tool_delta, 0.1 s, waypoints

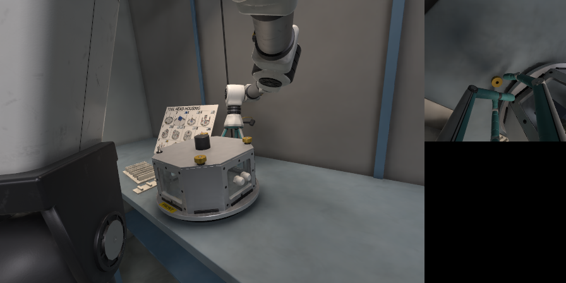R 62 299 787, -11 97 -23, -40 -26 -88, 53, tips 0 41 170, 26 14 200, -25 14 200. Base. Camera 328, -3 25 97, 99 10 0

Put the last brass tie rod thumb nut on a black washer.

R499505482500500501501t500500501i500500500m500500500 B500500500
